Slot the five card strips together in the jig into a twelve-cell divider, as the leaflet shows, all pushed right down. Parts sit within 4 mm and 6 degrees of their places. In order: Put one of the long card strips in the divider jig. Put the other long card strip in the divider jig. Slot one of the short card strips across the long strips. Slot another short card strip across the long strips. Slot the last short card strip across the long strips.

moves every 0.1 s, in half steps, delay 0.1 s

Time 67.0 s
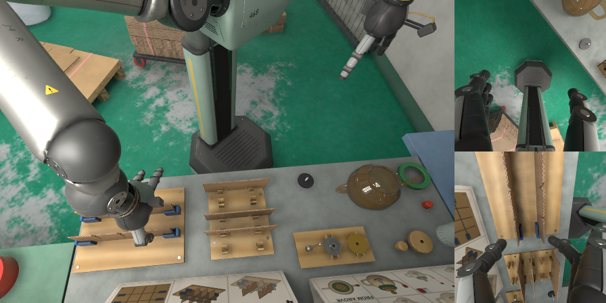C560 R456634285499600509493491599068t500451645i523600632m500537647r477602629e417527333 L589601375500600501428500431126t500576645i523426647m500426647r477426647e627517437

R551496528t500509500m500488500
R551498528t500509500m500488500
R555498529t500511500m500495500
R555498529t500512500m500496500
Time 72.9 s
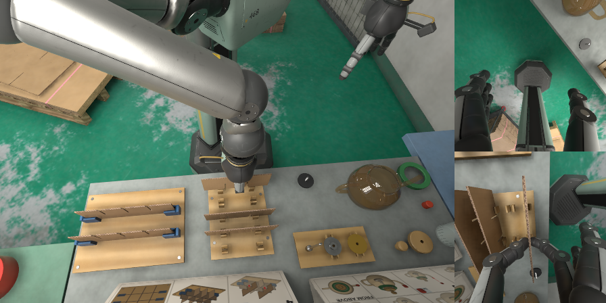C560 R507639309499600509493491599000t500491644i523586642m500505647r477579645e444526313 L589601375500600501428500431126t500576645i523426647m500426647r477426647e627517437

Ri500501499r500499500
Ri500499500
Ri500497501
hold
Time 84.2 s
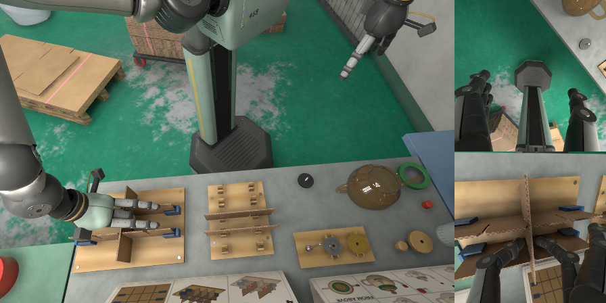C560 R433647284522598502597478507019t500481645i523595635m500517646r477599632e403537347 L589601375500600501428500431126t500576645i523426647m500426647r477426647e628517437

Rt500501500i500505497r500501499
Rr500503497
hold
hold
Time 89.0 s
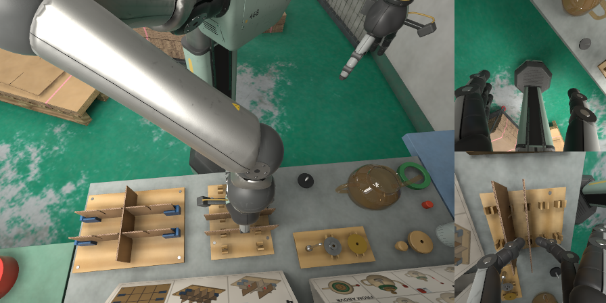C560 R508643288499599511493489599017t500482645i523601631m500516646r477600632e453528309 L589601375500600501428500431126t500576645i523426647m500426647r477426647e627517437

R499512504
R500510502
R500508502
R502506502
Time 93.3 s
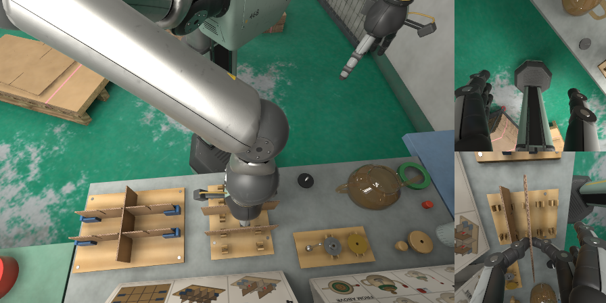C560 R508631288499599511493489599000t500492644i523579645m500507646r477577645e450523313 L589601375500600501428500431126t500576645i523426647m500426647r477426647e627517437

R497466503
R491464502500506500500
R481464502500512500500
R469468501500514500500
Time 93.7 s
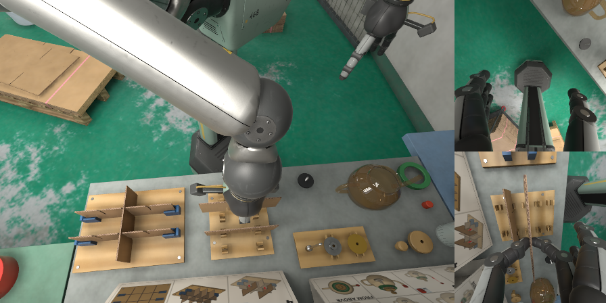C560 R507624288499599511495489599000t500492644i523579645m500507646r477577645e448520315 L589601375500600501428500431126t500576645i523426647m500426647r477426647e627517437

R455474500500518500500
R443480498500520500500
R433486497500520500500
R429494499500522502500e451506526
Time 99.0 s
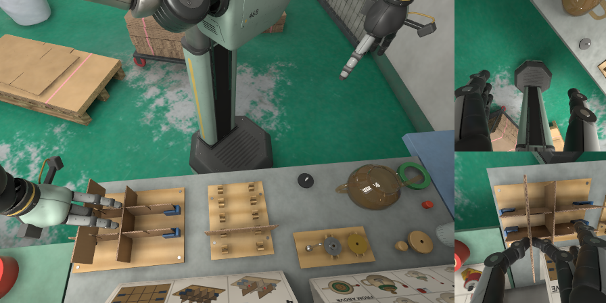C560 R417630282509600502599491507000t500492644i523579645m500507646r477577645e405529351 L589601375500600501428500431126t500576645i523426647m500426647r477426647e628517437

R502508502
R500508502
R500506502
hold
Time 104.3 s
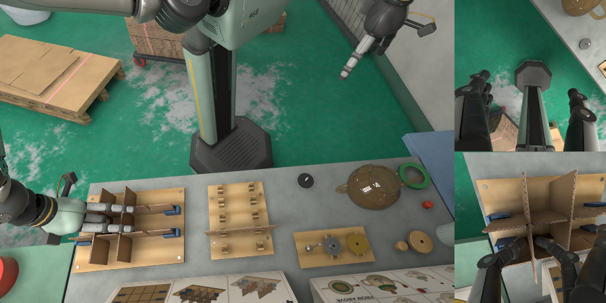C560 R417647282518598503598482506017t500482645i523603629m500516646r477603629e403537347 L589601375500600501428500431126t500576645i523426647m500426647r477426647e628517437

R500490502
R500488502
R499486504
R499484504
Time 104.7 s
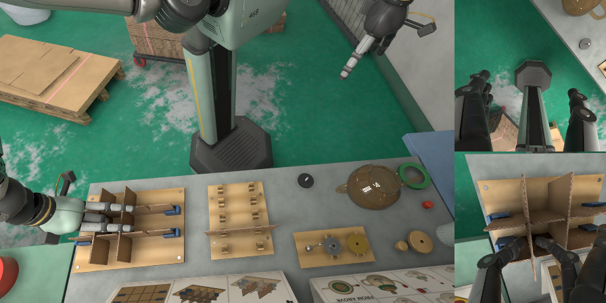C560 R417646282518598503598482506017t500482645i523603629m500516646r477603629e403537347 L589601375500600501428500431126t500576645i523426647m500426647r477426647e628517437

R500482502
R502480502
R502478502
R502476502
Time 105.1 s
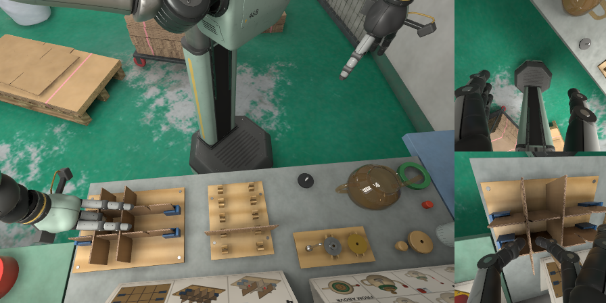C560 R417642282518598503598482506017t500482645i523603629m500516646r477603629e403535348 L589601375500600501428500431126t500576645i523426647m500426647r477426647e628517437

R502474502
R505472503500496500500
R512470503498490500500
R520474502498484500500
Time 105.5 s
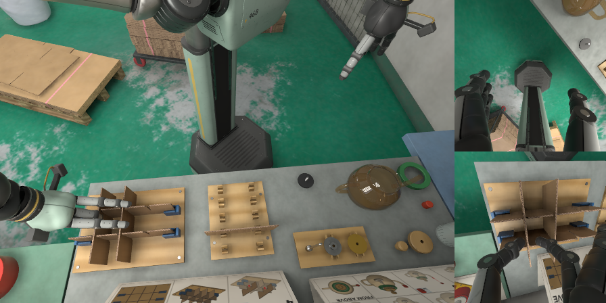C560 R418636282518598503598482509017t500482645i523603629m500516646r477603629e403533349 L588601375500600501428500431126t500576645i523426647m500426647r477426647e628517437

R533476501500480500500
R547482500500478500500
R557490500500476500500
R566496500498474502500
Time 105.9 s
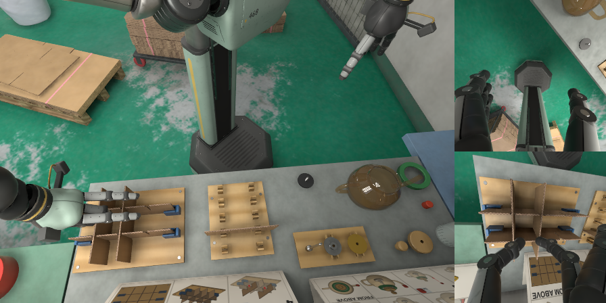C560 R426632282517598505595482524017t500482645i523603629m500516646r477603629e405530348 L589601375500600501428500431126t500576645i523426647m500426647r477426647e627517437

R569498501498472502500
R569498501498470500500
R570498499500470500500
R572498499498470500500
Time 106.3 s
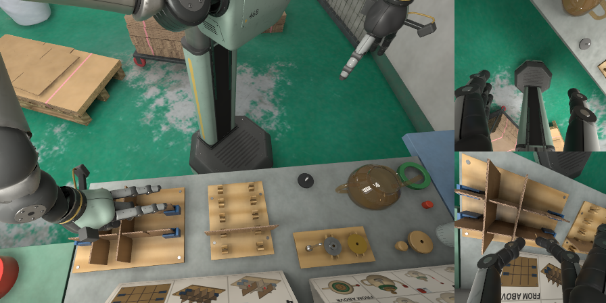C560 R441632281515599507588483544017t500482645i523603629m500516646r477603629e407531343 L589601375500600501428500431126t500576645i523426647m500426647r477426647e627517437

R574498500498468502500
R576496500498466502500
R576498498498466500500
R576500498498466500500e531516452
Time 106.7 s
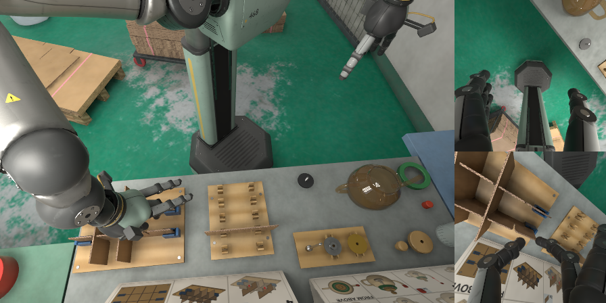C560 R457632280512599509574485565017t500482645i523603629m500516646r477603629e411534335 L589601375500600501428500431126t500576645i523426647m500426647r477426647e627517437

R574500500500466502500e539506451
R576500500500466502500e547496453
R576500498498466500500e551492456
R574498498498466500500e552490458
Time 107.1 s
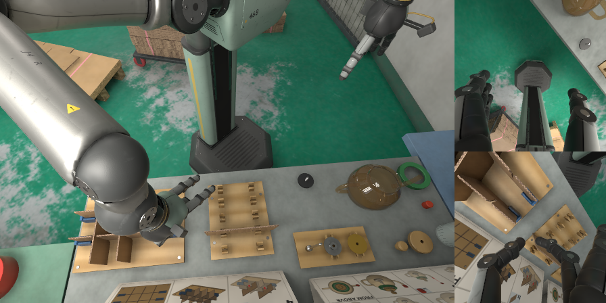C560 R474633280508599512556486582017t500482645i523603629m500516646r477603629e420535325 L589601375500600501428501431126t500576645i523426647m500426647r477426647e627517437

R574498498498466500500e560484460
R572498499498468500500
R571496501498468500500
R569496501498470500500
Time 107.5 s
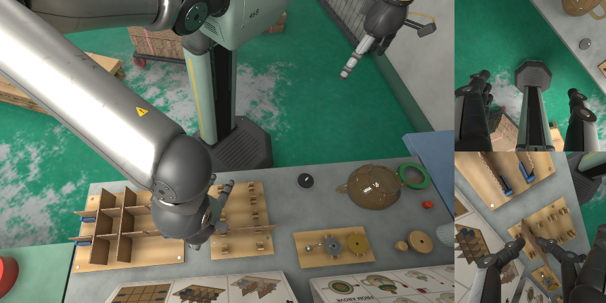C560 R490633279505599512533487594017t500482645i523603629m500516646r477603629e433531316 L588601375500600501428501431126t500576645i523426647m500426647r477426647e627517437

R566498500498472500500
R562502499498474500500
R553508501498474500500
R538514502498476500500e541506482
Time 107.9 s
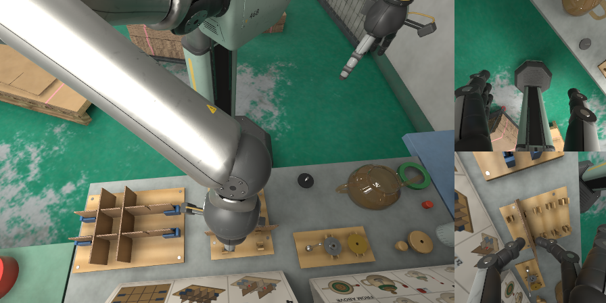C560 R504634278501599512512488599017t500482645i523603629m500516646r477603629e448526311 L589601375500600501428500431126t500576645i523426647m500426647r477426647e627516437

R522520501498478500500
R510522502498482500500
R503522503500484500500
R502522502500490500500
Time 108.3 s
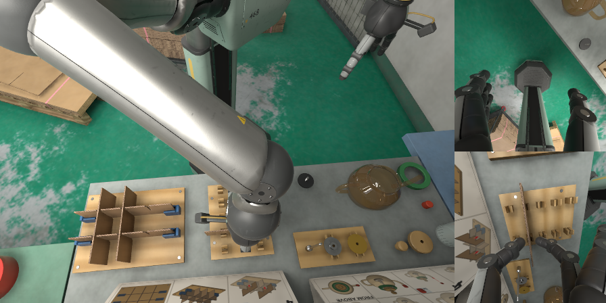C560 R509638278499599511496489599017t500482645i523603629m500516646r477603629e455527308 L588601375500600501428500431126t500576645i523426647m500426647r477426647e627516437

R502520502
R500518502
R500518502
R500516502
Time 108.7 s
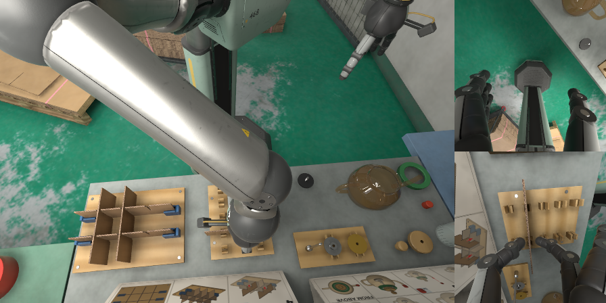C560 R509643278499599511493489599017t500482645i523603629m500516646r477603629e457529307 L589601375500600501428500431126t500576645i523426647m500426647r477426647e627516437

R500512502
R500508502
R500506502
R499506504
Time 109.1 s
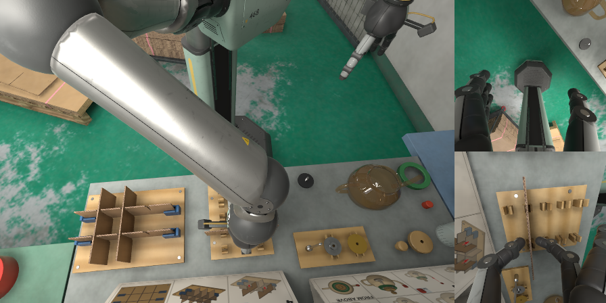C560 R509646278499599511493489599017t500482645i523603629m500516646r477603629e458531306 L589601375500600501428500431126t500576645i523426647m500426647r477426647e627516437

R499504504
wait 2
Rt500502500m500499500
Rt500505500m500496500
Rt500505500
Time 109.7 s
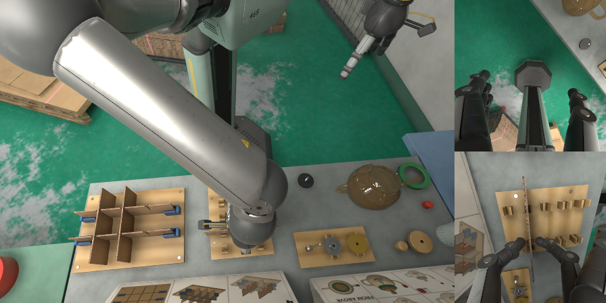C560 R509647278499599511493489599015t500483645i523603629m500516646r477603629e458531306 L589601375500600501428500431126t500576645i523426647m500426647r477426647e627517437

Rt500505500m500496500
Rt500505500m500496500
Rt500505500m500496500
Rt500505500m500496500
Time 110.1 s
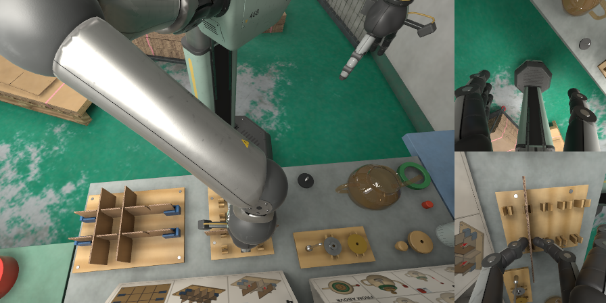C560 R509647278499599511493489599005t500489645i523603629m500511646r477603629e458531306 L589601375500600501428500431126t500576645i523426647m500426647r477426647e627517437

Rt500505500m500496500
Rt500501500m500499500
Rt500505497i500498502m500491496r500499501
Rt500511494i500494505m500482491r500496504
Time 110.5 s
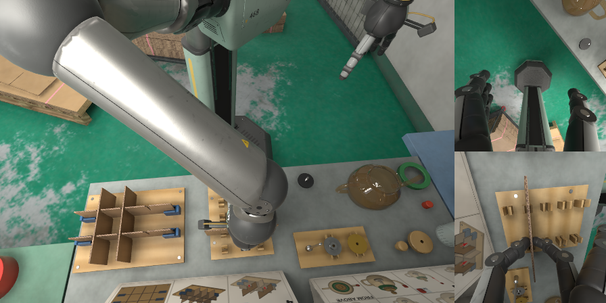C560 R509647278499599511493489599000t500492645i523603629m500510647r477603629e458531306 L589601375500600501428500431126t500576645i523426647m500426647r477426647e627516437

Rt500515492m500477487r500493506
Ri500494505m500478488r500493506
Ri500494505r500493505
R500496502i500494505r500493505
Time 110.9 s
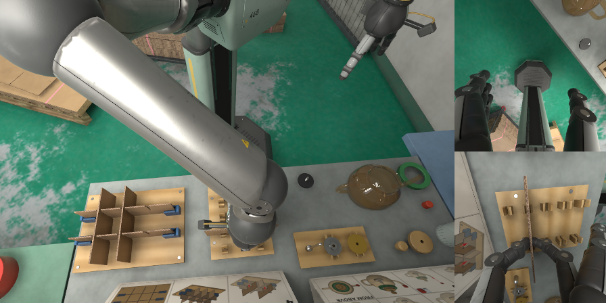C560 R509647278499599511493489599000t500493644i523597634m500508646r477596635e458531306 L589601375500600501428500431126t500576645i523426647m500426647r477426647e627517437

R500494502i500493505
R502492502r500493504
R502492502
R500488502i500497502r500494503
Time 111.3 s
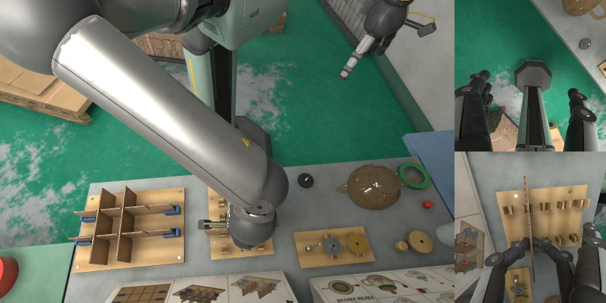C560 R509647278499599511493489599000t500493644i523589640m500508646r477588640e458531306 L589601375500600501428500431126t500576645i523426647m500426647r477426647e627517437

R500484502i500497502r500494503
R499482504r500494503
R499482504
R499480504r500496502
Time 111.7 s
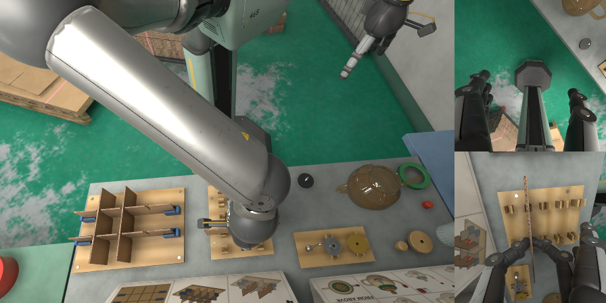C560 R509644278499599511493489599000t500493644i523586642m500508646r477581644e458529307 L589601375500600501428500431126t500576645i523426647m500426647r477426647e627517437

R500478502
R502474502
R500474502
R500472502
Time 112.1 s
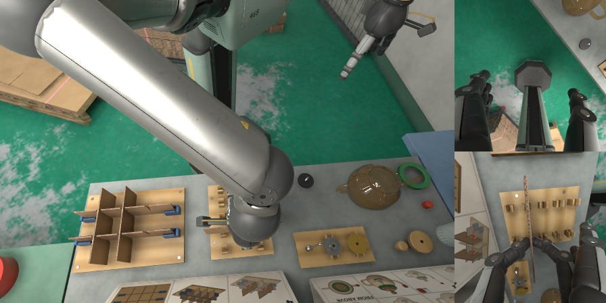C560 R509639278499599511493489599000t500493644i523586642m500508646r477578645e457527308 L589601375500600501428500431126t500576645i523426647m500426647r477426647e627517437

R500472502500504500500
R499470504500510500500
R499468504500514500500
R501466504500516500500
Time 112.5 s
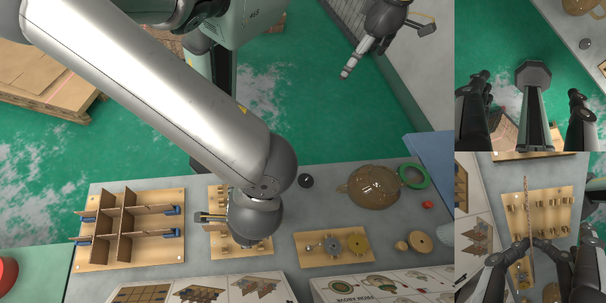C560 R509633278500599511498489599000t500493644i523586642m500508646r477578645e455525310 L589601375500600501428500431126t500576645i523426647m500426647r477426647e627517437

R501466504500520500500
R497466503500522500500
R493466503500522500500
R487466505500524500500
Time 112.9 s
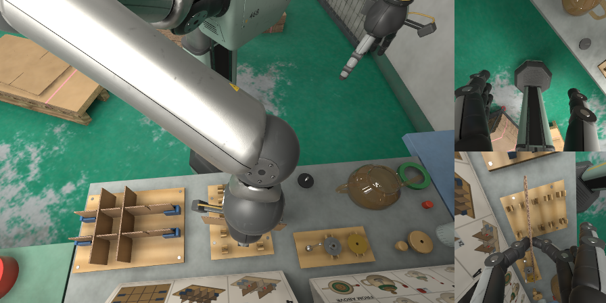C560 R509626278502599511513489598000t500493644i523586642m500508646r477578645e452523312 L589601375500600501428500431126t500576645i523426647m500426647r477426647e627517437

R478468505500526500500
R464470504500526500500
R453474508500528502500
R443484510500528502500
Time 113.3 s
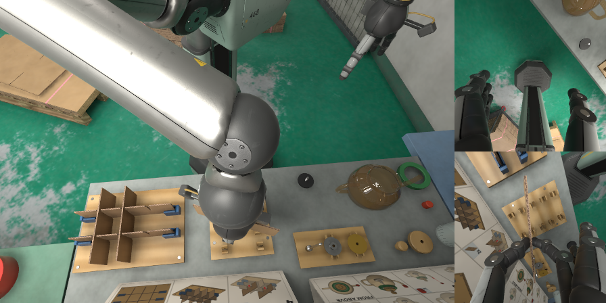C560 R502619278504599510533489594000t500493644i523586642m500508646r477578645e444523315 L589601375500600501428500431126t500576645i523426647m500426647r477426647e627517437

R436492511500528500500e450508524
R434496510500530500500e452500530
R432496510500532502500e456496533
R434496510502530502500e462494535
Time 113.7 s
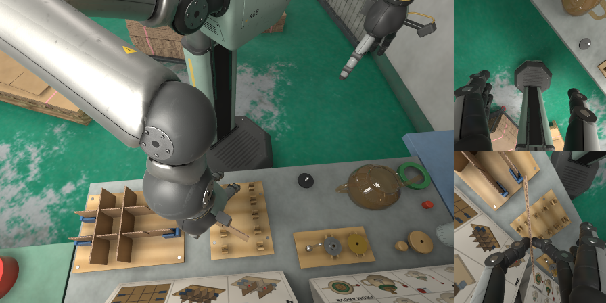C560 R489618280506599509553489584000t500493644i523586642m500508646r477578645e431525321 L588601375500600501428500431126t500576645i523426647m500426647r477426647e627517437

R434498510502530502500e465486539
R434498510500530502500e465490539
R436496511500530500500e463500537
R438498511500532500500e466504535
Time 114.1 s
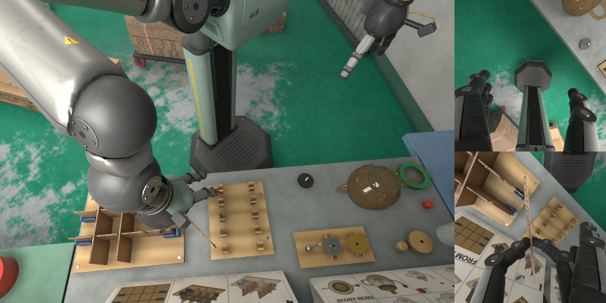C560 R474618281508599508571489570000t500493644i523586642m500508646r477578645e422524330 L589601375500600501428500431126t500576645i523426647m500426647r477426647e627517437

R441498509500532502500
R443498510500530502500
R446498511500528502500
R448498511500528500500
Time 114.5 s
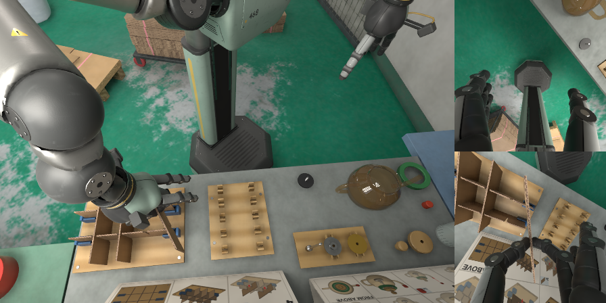C560 R461618283510599506586489551000t500493644i523586642m500508646r477578645e415524338 L588601375500600501428500431126t500576645i523426647m500426647r477426647e627517437

R453498510500528500500
R459502507500526502500
R464506506500526502500
R476510505500524500500
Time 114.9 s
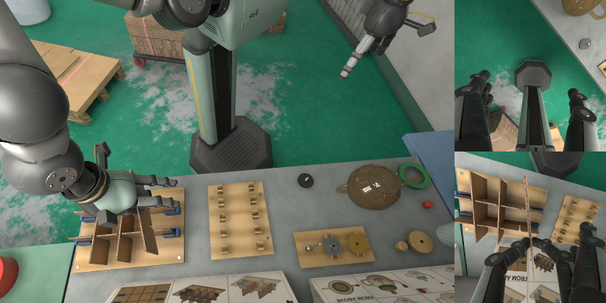C560 R451619284510599504594489532000t500493644i523586642m500508646r477578645e411524345 L588601375500600501428500431126t500576645i523426647m500426647r477426647e627517437

R487512503500522500500
R493514505500520502500
R497512503500520500500
R499508504500518500500
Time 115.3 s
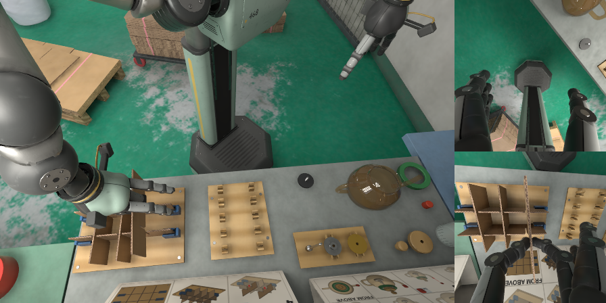C560 R448622285510599502598489516000t500493644i523586642m500508646r477578645e409525347 L589601375500600501428500431126t500576645i523426647m500426647r477426647e627517437

R500504502500514500500
R500504502500508500500
hold
hold
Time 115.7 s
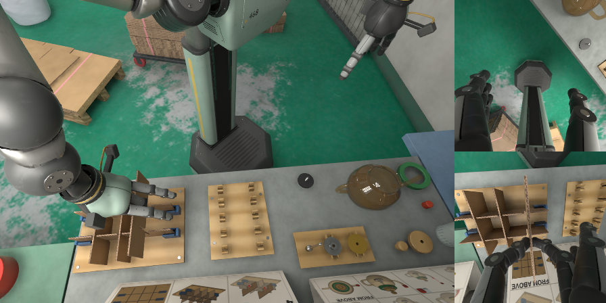C560 R448624284511599502599489507000t500493644i523586642m500508646r477578645e408527347 L589601375500600501428500431126t500576645i523426647m500426647r477426647e627517437

R499498504
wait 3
R500500502
R500502502500500502500
R500504502
R499506504500500502500
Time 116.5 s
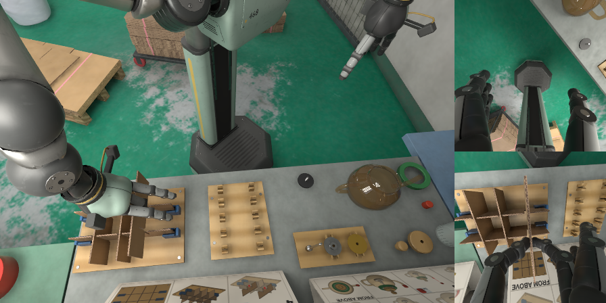C560 R448624284510599501599490507000t500493644i523586642m500508646r477578645e408527347 L589601375500600501428500431126t500576645i523426647m500426647r477426647e627517437

R499506504
R500502502500500502500
R500500502
R499502504
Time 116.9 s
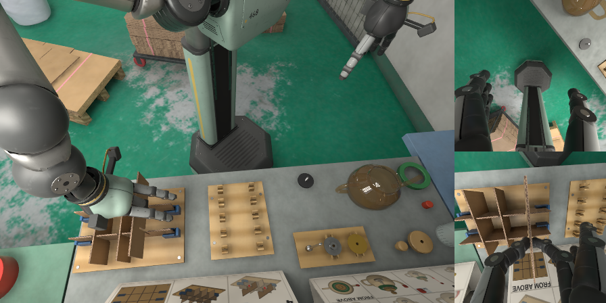C560 R448626284509600501599491507000t500493644i523586642m500508646r477578645e408527346 L588601375500600501428500431126t500576645i523426647m500426647r477426647e627517437

R499506504
R502508502
R502508502
R499506504
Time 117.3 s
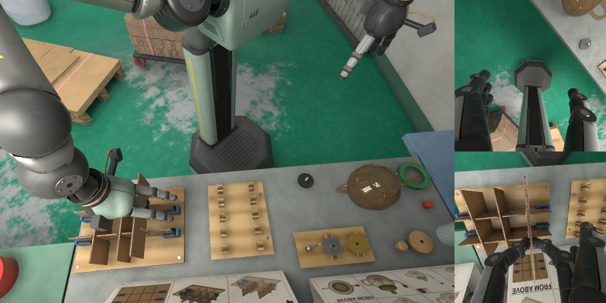C560 R448627284509600501599491507000t500493644i523586642m500508646r477578645e408528345 L588601375500600501428500431126t500576645i523426647m500426647r477426647e627517437

R499506504
R499508504
R499510504
R500508502
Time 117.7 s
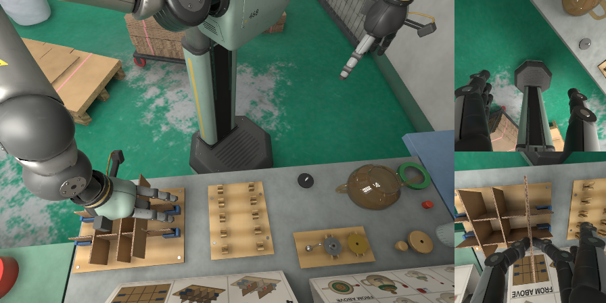C560 R448630285509600501599491507000t500493644i523586642m500508646r477578645e408529345 L589601375500600501428500431126t500576645i523426647m500426647r477426647e627517437

R502508502
R500508502
R499508504
R499506504
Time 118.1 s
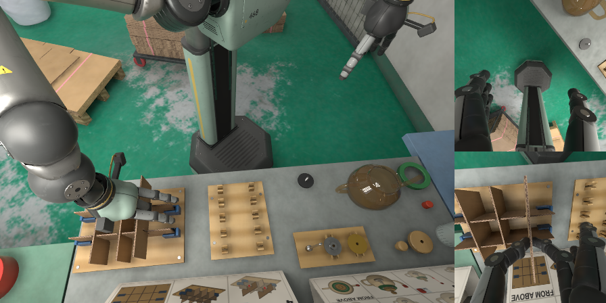C560 R448632284509600501599491507000t500493644i523586642m500508646r477578645e408530344 L589601375500600501428500431126t500576645i523426647m500426647r477426647e627517437

hold
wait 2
R502500502
R502504502
R500508502
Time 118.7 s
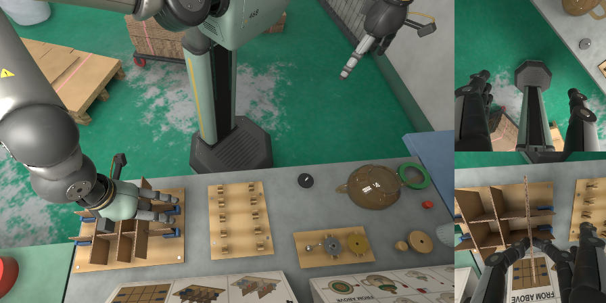C560 R448633285509600501599491507000t500493644i523586642m500508646r477578645e408530344 L589601375500600501428500431126t500576645i523426647m500426647r477426647e627517437

R500510502
R500510502
R500510502
R500510502
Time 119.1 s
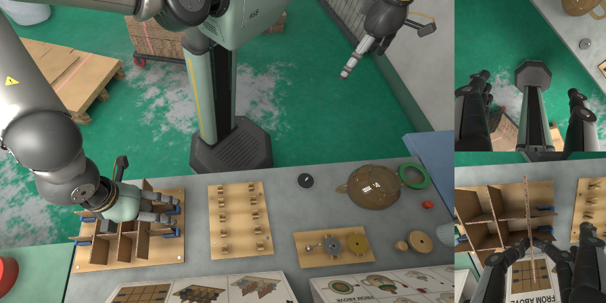C560 R448635284509600501599491507000t500493644i523586642m500508646r477578645e408531343 L589601375500600501428500431126t500576645i523426647m500426647r477426647e627517437

R499510504
R499510504
R502508502
R502510502
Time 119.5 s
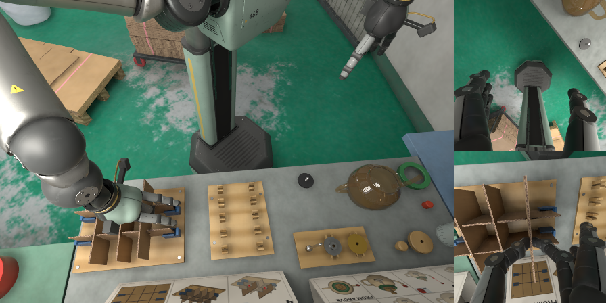C560 R448638284509600501599491507000t500493644i523586642m500508646r477578645e408532342 L589601375500600501428500431126t500576645i523426647m500426647r477426647e627517437

R500512502
R500512502
R499514504
R499514504
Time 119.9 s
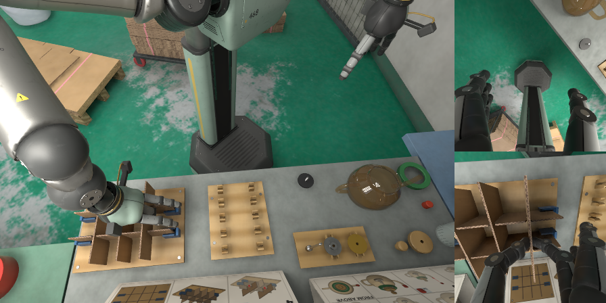C560 R448641284509600501599491507000t500493644i523586642m500508646r477578645e408533341 L589601375500600501428500431126t500576645i523426647m500426647r477426647e627517437

R502512502
R502512502
R499510504
R499508504
